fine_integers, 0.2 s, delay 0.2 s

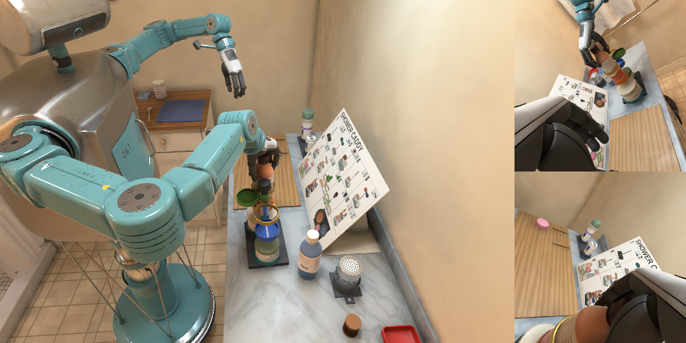R 480 -66 258, -2 0 -100, 67 74 -2, 49, tips 15 14 124, 21 78 126, 4 78 125. L 402 299 321, 0 0 -100, -50 87 1, 37, tips 15 -21 125, 21 -73 126, 4 -73 126. Base. Camera 448 -691 787, 2 76 -65, 100 -5 -3
47984,-6607,25837,-11167,-29124,134,4923,1508,1368,12439,2101,7769,12564,418,7814,12528,40223,29902,32123,8102,-30325,-81,3721,1508,-2061,12461,2100,-7282,12613,368,-7283,12570,0,0,0

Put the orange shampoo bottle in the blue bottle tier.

47985,-6611,25102,-11160,-29094,169,3425,1536,3078,12214,2043,6769,12434,397,7109,12416,40212,29905,32125,8103,-30325,-80,3731,1525,-2016,12462,2097,-7287,12610,371,-7290,12567,-5,7,2
